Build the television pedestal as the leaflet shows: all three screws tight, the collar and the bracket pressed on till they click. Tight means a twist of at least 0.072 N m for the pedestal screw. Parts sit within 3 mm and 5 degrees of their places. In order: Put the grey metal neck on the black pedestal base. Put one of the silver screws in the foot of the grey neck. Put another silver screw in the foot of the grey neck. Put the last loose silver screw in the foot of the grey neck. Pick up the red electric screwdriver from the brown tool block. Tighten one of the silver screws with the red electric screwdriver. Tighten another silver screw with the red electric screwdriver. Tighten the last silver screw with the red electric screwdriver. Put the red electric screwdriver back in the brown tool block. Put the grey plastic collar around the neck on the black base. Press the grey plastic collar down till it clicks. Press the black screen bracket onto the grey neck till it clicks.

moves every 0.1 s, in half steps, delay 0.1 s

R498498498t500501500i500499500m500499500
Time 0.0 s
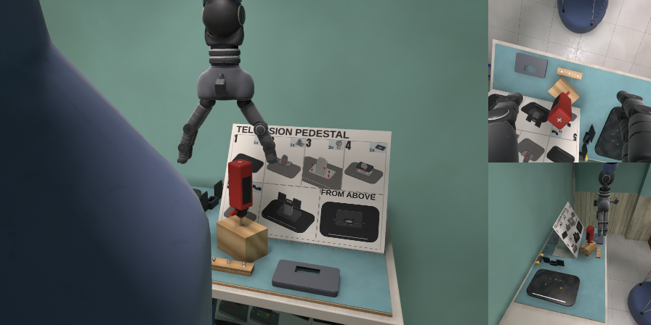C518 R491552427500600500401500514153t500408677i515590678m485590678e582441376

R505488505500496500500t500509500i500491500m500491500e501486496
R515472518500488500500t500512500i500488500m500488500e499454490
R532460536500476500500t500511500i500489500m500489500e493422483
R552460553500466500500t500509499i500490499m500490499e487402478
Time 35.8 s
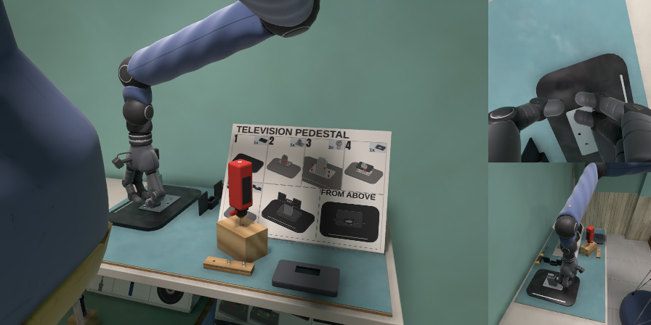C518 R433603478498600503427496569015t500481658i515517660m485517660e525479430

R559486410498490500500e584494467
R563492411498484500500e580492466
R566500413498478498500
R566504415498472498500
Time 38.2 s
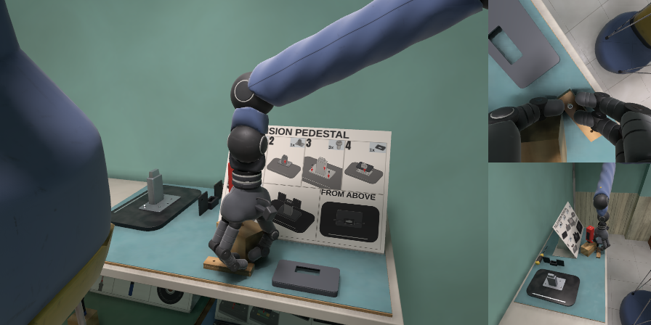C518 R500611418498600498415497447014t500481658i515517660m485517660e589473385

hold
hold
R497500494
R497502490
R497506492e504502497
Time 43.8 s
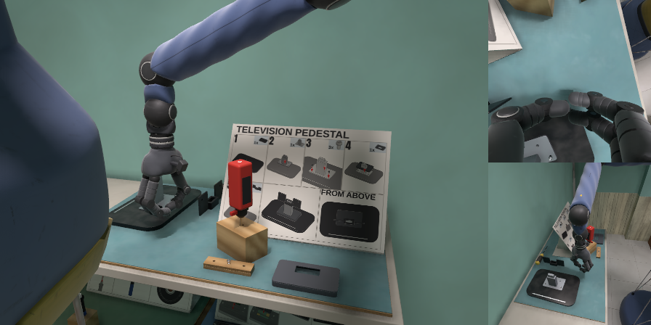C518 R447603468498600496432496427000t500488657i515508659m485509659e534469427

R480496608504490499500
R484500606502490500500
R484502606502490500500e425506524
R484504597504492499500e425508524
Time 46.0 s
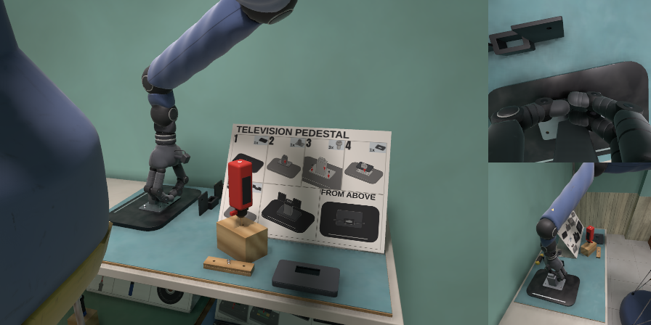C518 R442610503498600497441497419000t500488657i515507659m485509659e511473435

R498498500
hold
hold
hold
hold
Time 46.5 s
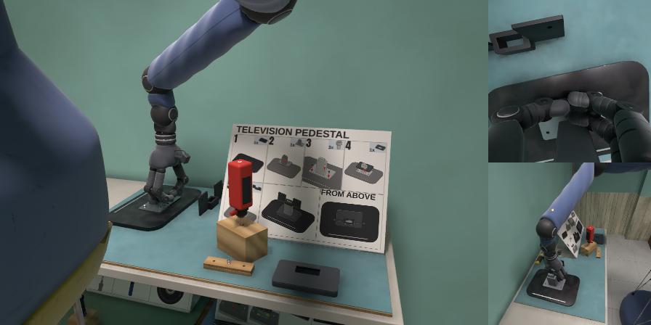C518 R442610503498600497441497419000t500488657i515507659m485509659e511473435

R498500498
R498502498
R498502498
R500500498
R500500498
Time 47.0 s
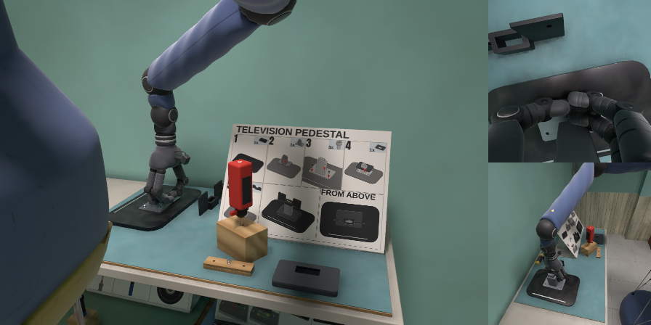C518 R442611503498600497441497419000t500488657i515507659m485509659e510474435

hold
hold
R498502498
R498504498
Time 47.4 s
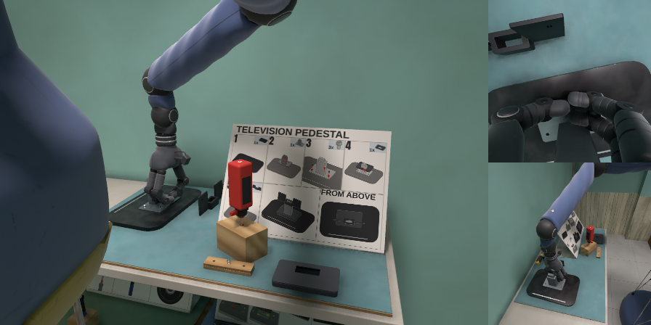C518 R442611503498600497441497419000t500488657i515507659m485509659e510474435

R498502498
hold
hold
R497498496t500501500m500499500
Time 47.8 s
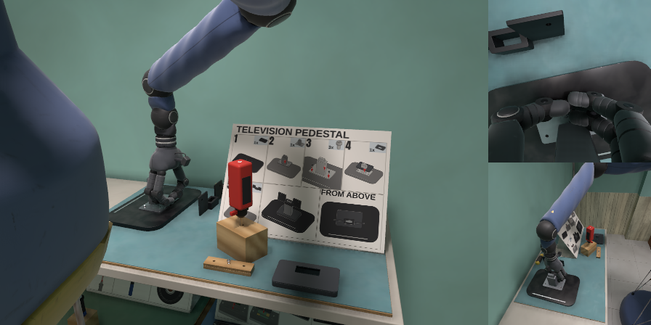C518 R442612503498600497441497419000t500488657i515507659m485509659e510475435

R497500496t500500501m500499500
Rt500498500i500502500m500502500
Rt500497500i500503500m500503500
R498490498t500495499i500505500m500505500
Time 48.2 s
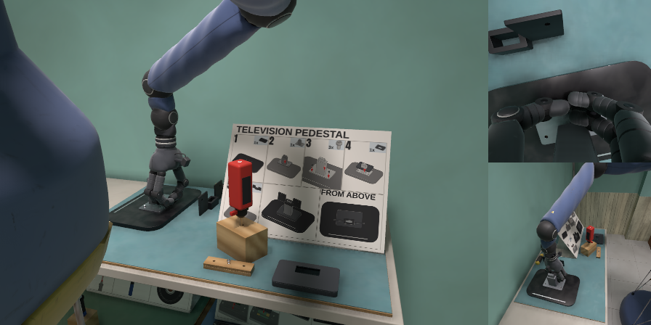C518 R442612503498600497441497419000t500487658i515508659m485511660e510475435

R498482498t500493500i500509501m500507500
R498482498i500509501m500506500
R497490496t500497501
hold
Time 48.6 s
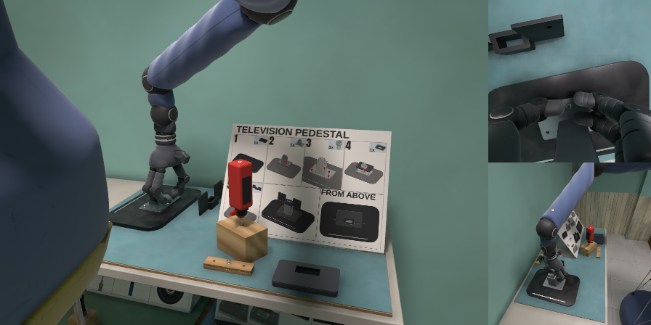C518 R442609503498600497441497419014t500480658i515517659m485517660e511473435

R498496498
Rm500501500
hold
R499496494t500501500i500499500m500499500
R506492475m500499500
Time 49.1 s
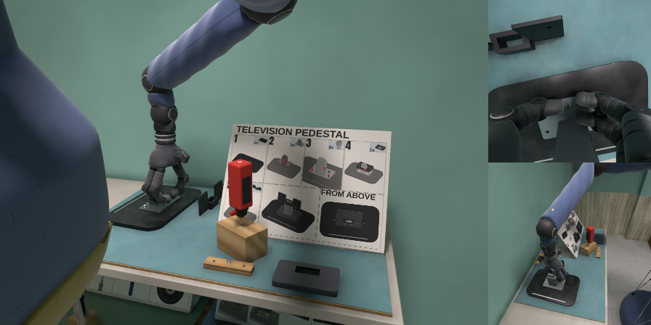C518 R442609503498600497441497419015t500480658i515518660m485518660e511473435

R517486453500502500500
R529486425500504500500
R538488403500506500500e581490475
R539492395500508500500e583492471
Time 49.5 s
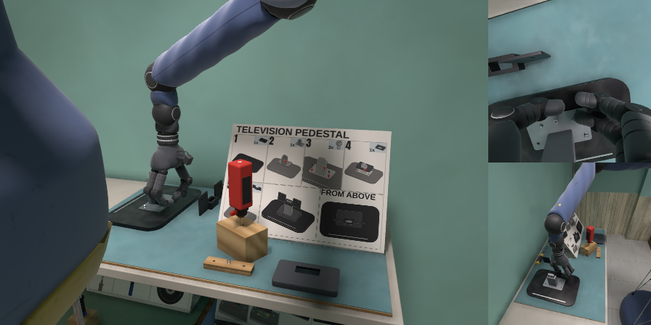C518 R448607488498600498439497421014t500481658i515517660m485517660e526470430

R537492397498512500500e576496470
R533492398498518500500
R531488396498528500500
R532490392498538500500
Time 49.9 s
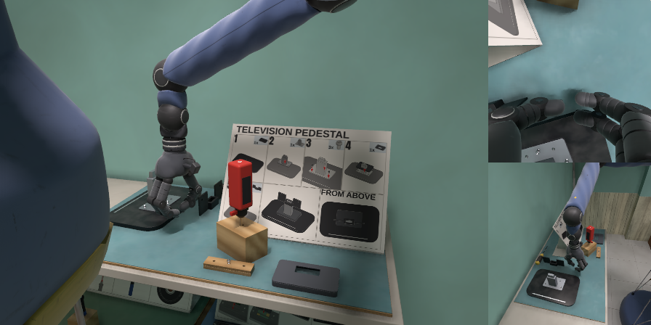C518 R456605466498600499428498430014t500481658i515517660m485517660e543470423

R532490388498548500500e571516459
R529486386498558500500e568512457
R527482387498568500500e566512456
R528484389496574501500e564516454
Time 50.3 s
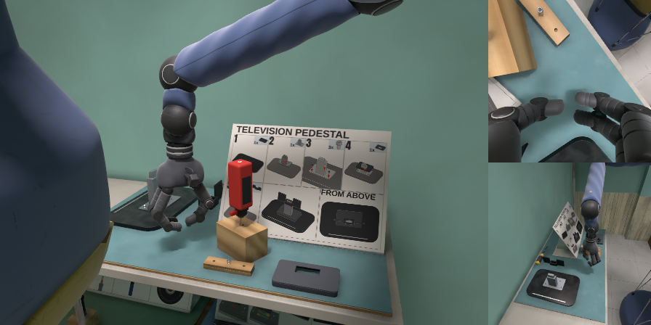C518 R463603442497600500406497466014t500481658i515517660m485517660e559472413

R528486393496576501500
R542496407498566500500
R563506424498556498500
R582520457498534500500e574512428
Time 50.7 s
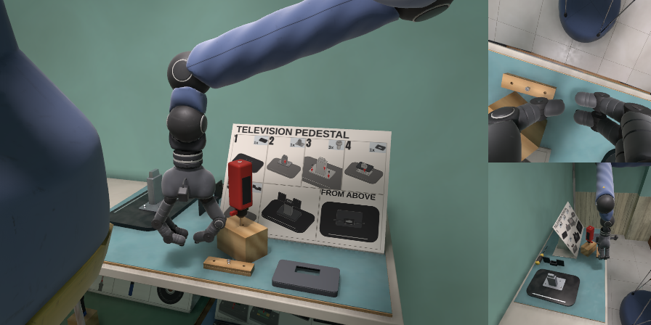C518 R473602422497600501401497516014t500481658i515517660m485517660e573476401

R589530485498514500500
R572534497
R544530499
R516516500
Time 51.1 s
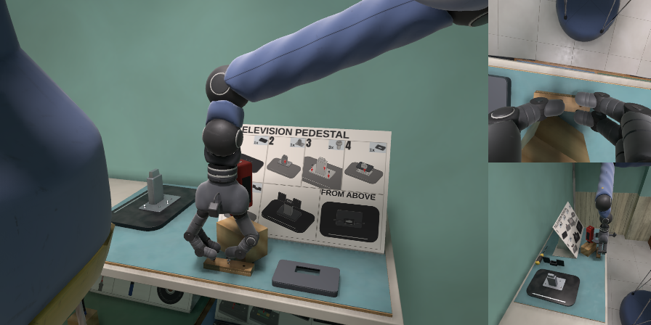C518 R488609420496600500403496522014t500481658i515517660m485517660e584479390

R502504500
hold
R500500498
hold
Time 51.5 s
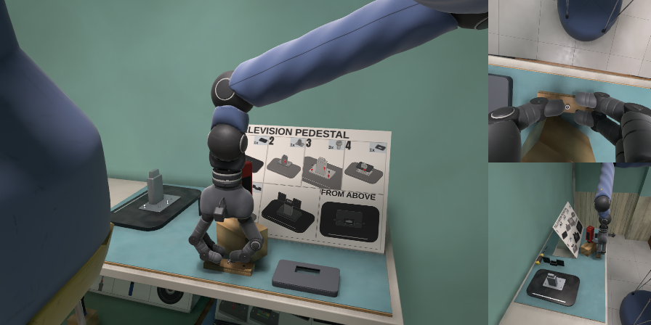C518 R489610420497600500402497522014t500481658i515517660m485517660e585479389

hold
hold
hold
R498500500
R498506502502502498500
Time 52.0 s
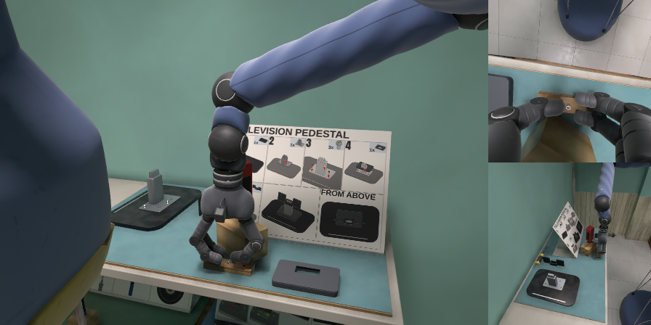C518 R489611420497600500402497522014t500481658i515517660m485517660e585479389

R498510500
R498508498500500500500
R497506496
R497504496
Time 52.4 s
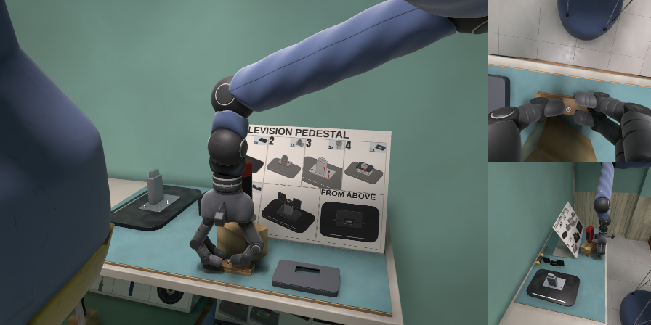C518 R489613420497600501403497523014t500481658i515517660m485517660e584481390

hold
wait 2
Rt500504500i500496500m500495500
R498498498
Rt500504500i500496500
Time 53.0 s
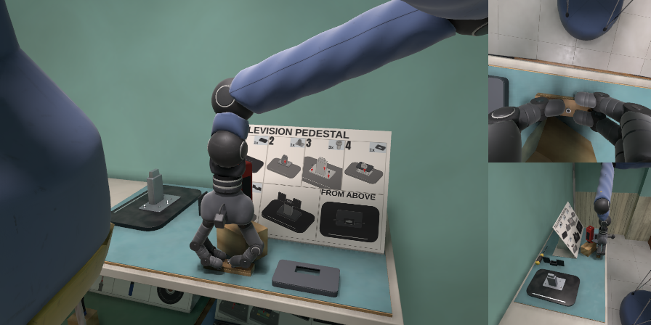C518 R489613420497600501403497523008t500484658i515515660m485514660e584481390

Rt500504500i500496500m500495500
Ri500496500m500495500
Rt500503500i500496500
Rt500498500i500496500m500501500
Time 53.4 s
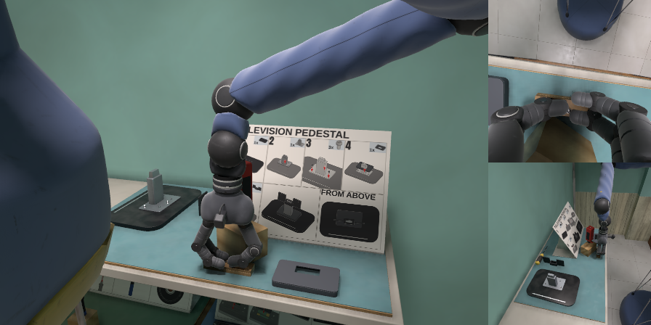C518 R489613420497600501403497523001t500487658i515510660m485510660e584481390

Rt500500499i500501500m500499499
Rt500502499i500500499m500498499
Rt500503499m500497499
R498496498
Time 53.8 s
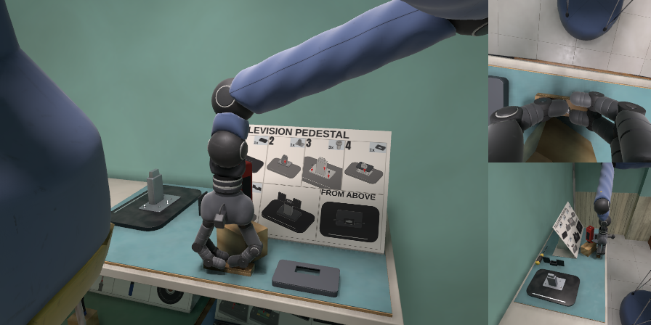C518 R489614420497600501403497523000t500487658i515510659m485510660e584481390

R498490498i500499500m500497499
R498486498
R498484498
R498486498t500502499i500499500
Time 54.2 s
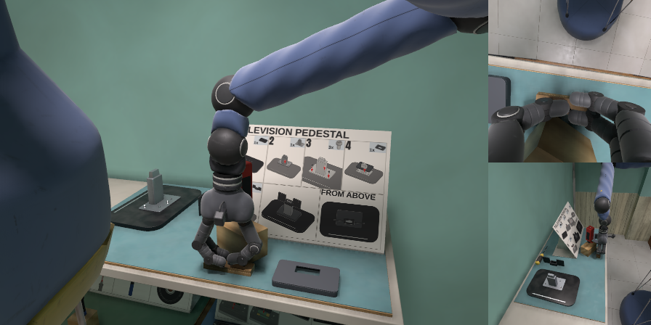C518 R489611420497600501403497523000t500488658i515509659m485509660e584480389

R498490500
R498494500
R498496500m500498499
Re502492500
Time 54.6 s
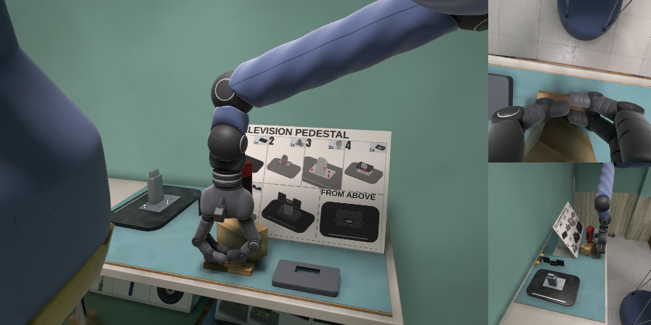C518 R489610420497600501403497523000t500489658i515508659m485509660e585480389

hold
hold
hold
R500468498
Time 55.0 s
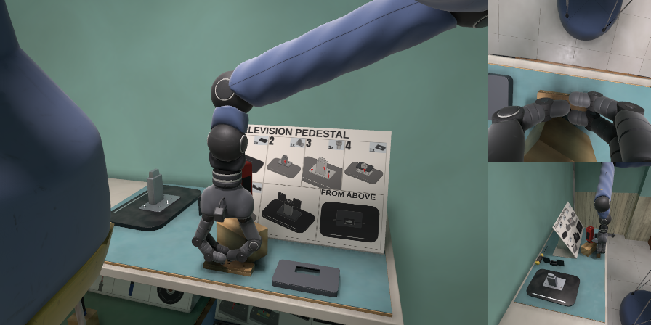C518 R489610420497600501403497523000t500489658i515508659m485508660e584478390

R502438498
R502412498
R497396496e512438488
R488388504500494498500
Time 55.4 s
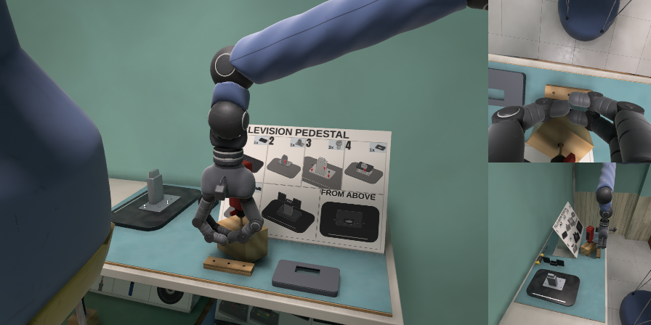C518 R490593420497600501403497523000t500489658i515508659m485508659e587468387

R474390516498486498500
R456400531498476498500e470438531
R443408541498466500500e461438538
R436420544498458500500e448446546
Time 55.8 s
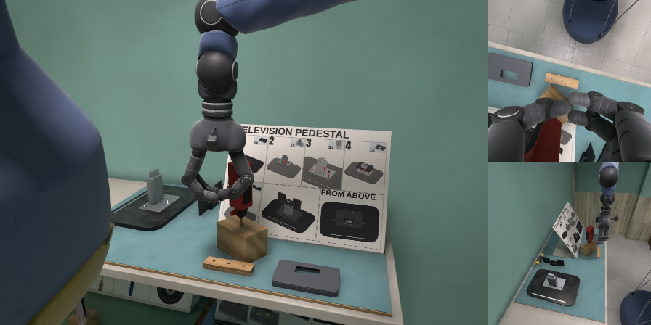C518 R482572426497600501400497506000t500489658i515508659m485508659e581454393

R432430547498454500500e443448549
R446452559500444500500e438426544
R463474574500432500500e435414538
R487502585500428500500e442442533
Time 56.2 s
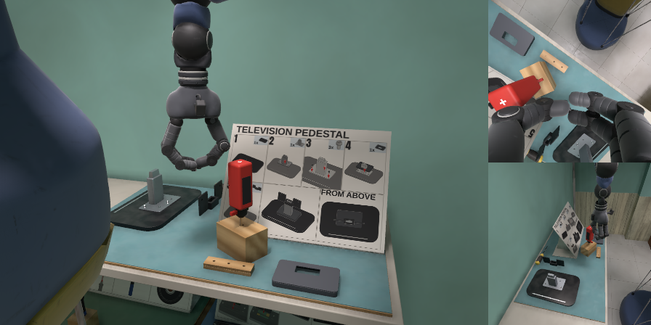C518 R471561439497600499407497464000t500489658i515508659m485508659e567438404

R501528587500428500500e462486528
R495536590502426502500e455508535
R480532592502424500500e440512546
R461524593502424500500e433522551
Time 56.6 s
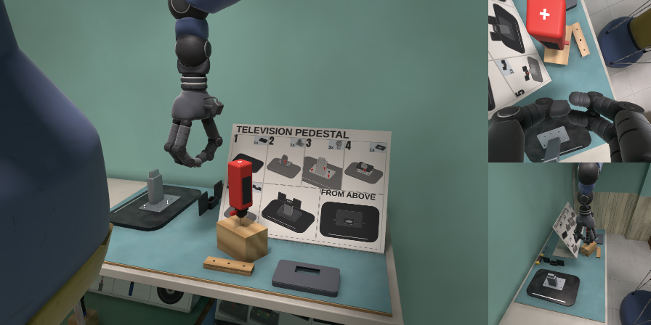C518 R470568459498600496440496420000t500489658i515508659m485508659e555436412

R447522591502426500500e423520552
R442520588502428500500e411510552
R441520588502426500500e404502549
R443520590504426501500e400504546
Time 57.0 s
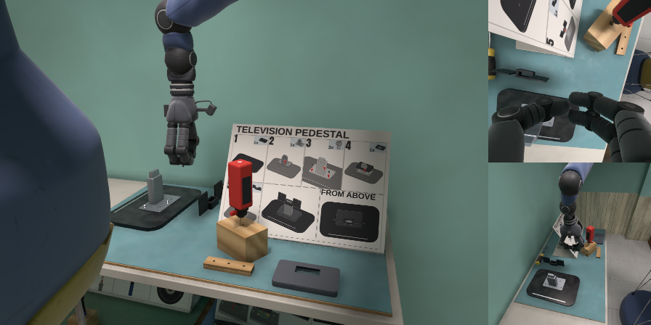C518 R458573479500600495492495400000t500489658i515508659m485508659e535438424

R445520591504428501500
R448520595502426500500
R448520595502428500500
R445522593504426501500
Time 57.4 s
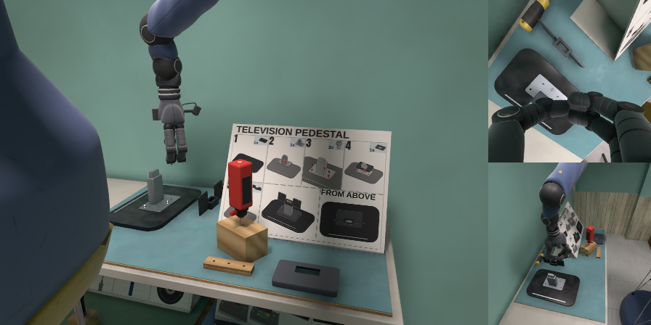C518 R447578500502600495545495411000t500489658i515508659m485508659e511439432

R446524587504428501500e399544527
R455534576504436499500e413566523
R463548564504448499500e424584520
R474558544502462500500e440584515
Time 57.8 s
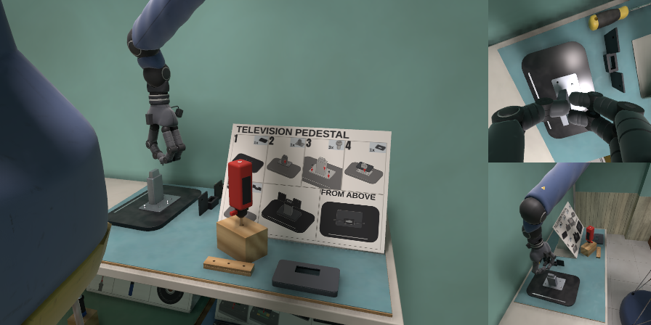C518 R438586518502600497581496442000t500489658i515508659m485508659e491450437

R482562525502476500500e455576511
R487564510504488499500e475578506
R492566499
R499560496502500500500
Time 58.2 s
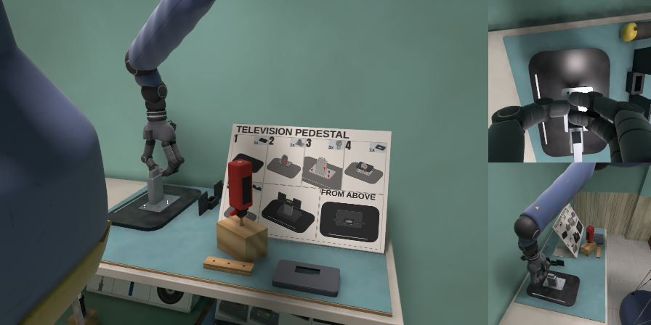C518 R435599522503600498588497452000t500489658i515508659m485508660e485465438

R503552495
R501536496
R498520498
R498510498
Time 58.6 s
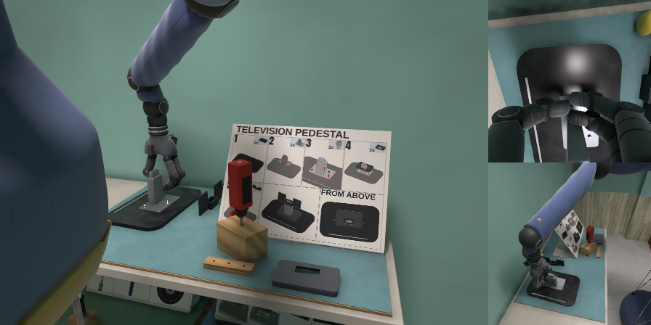C518 R435608522503600498588497452000t500489658i515508659m485508660e484471438

R498506498
R498502498
R497500496
hold
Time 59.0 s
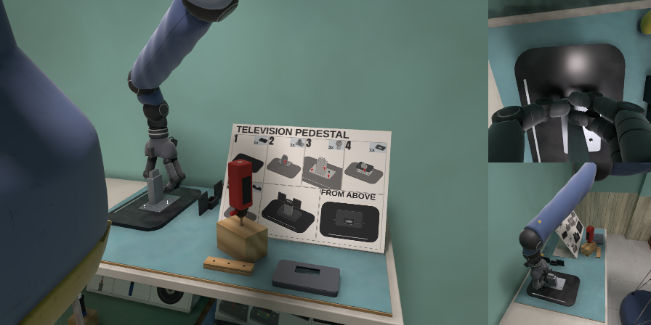C518 R435609522503600498588497452000t500489658i515508659m485508660e483472438

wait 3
R498498498
hold
R498498498
R500498498
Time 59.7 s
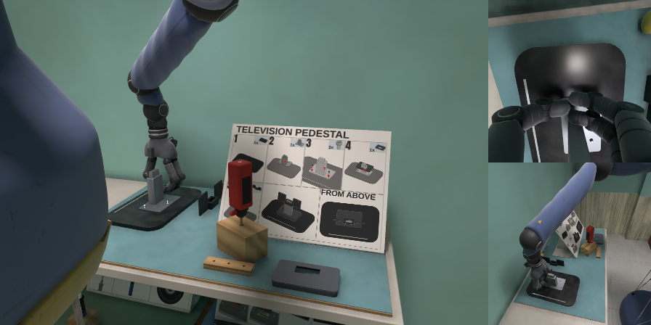C518 R435610522503600498588497452000t500489658i515508659m485508660e483472438

hold
R498498498
R498498498
hold
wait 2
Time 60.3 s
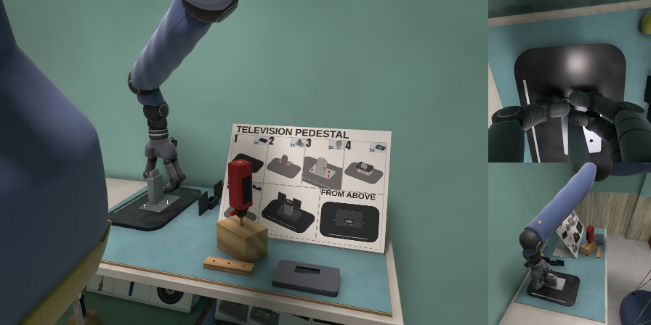C518 R435610522503600498588497452000t500489658i515508659m485508660e483472438

hold
R499496496
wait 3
R498500498
R498504498
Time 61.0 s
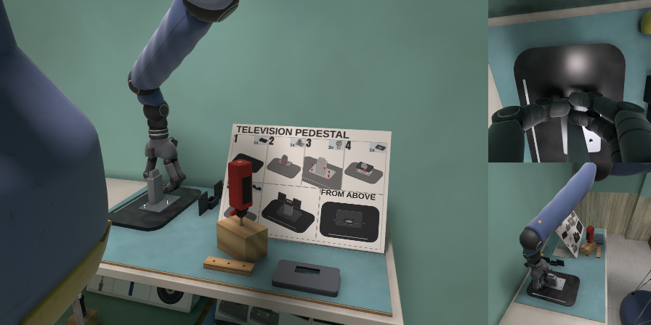C518 R435610522503600498588497452000t500489658i515508659m485508660e483472438

R498504498
R498502498
hold
hold
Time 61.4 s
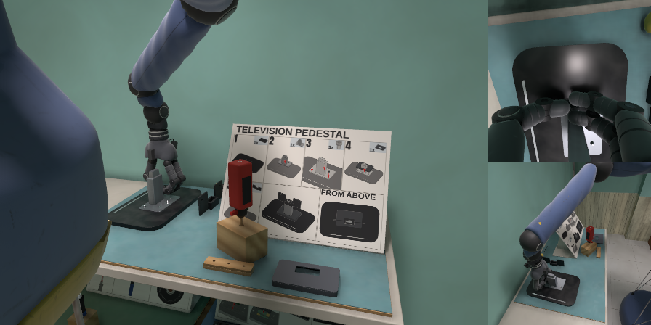C518 R435611522503600498588497452000t500489658i515508659m485508660e483473438

hold
R498500498
Re490522500
R498500498
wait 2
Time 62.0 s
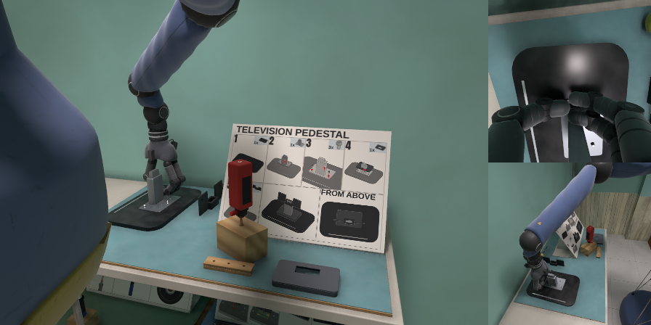C518 R435611522503600498588497452000t500489658i515508659m485509659e483475438

hold
R500500498t500501500m500499500
Rt500499500m500499500
R498500498t500498500i500502500m500502500
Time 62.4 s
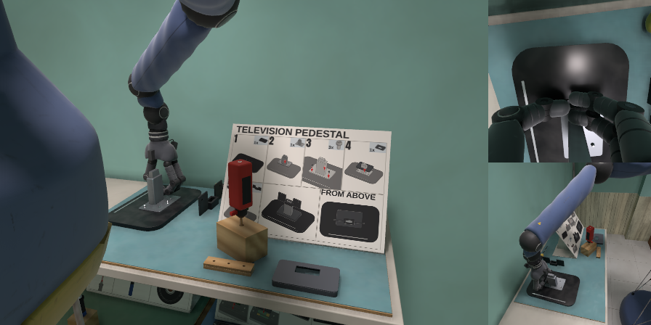C518 R435612522503600498588497452000t500489658i515508659m485509660e483475438

R498496498t500497500i500503500m500503500
R497490496t500496500i500505500m500504500
R497482496t500493500i500508500m500508500
R500484498t500495500i500507501
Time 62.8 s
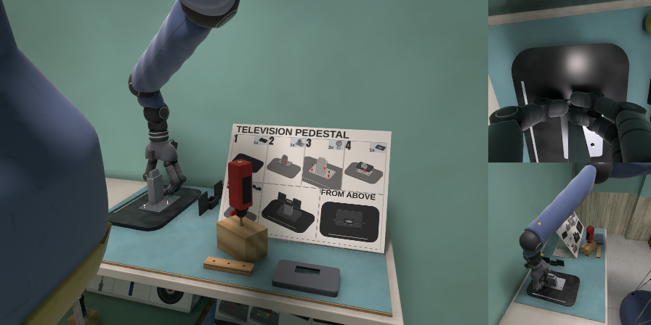C518 R435611522503600498588497452005t500485658i515512659m485512660e483474438

R500488498
Ri500503501
Rt500499501
hold
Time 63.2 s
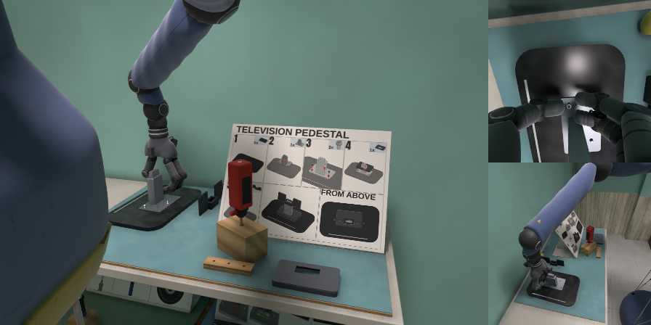C518 R435609522503600498588497452015t500480658i515518660m485518660e484473438

hold
R500482498
R498466498
R497464496
R495472495
